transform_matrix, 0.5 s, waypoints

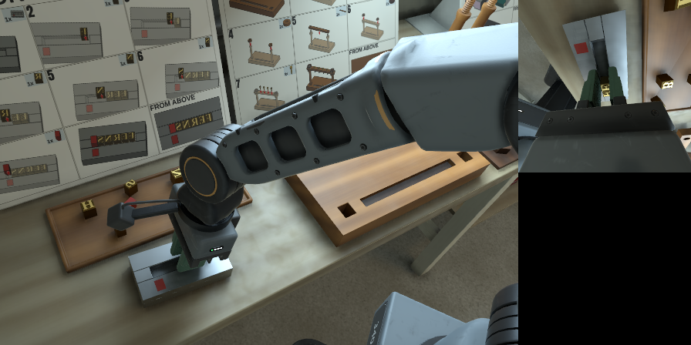R 466 -8 824, 12 13 -98, 75 -66 0, 16. Camera 332 273 1389, 14 -63 -76, -91 -39 15
matrix: 0.648 0.753 0.118 0.466 0.741 -0.659 0.131 -0.008 0.176 0.003 -0.984 0.824; gripper: 0.016

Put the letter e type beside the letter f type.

matrix: 0.650 0.752 0.110 0.466 0.740 -0.659 0.132 -0.009 0.172 -0.004 -0.985 0.823; gripper: 0.031
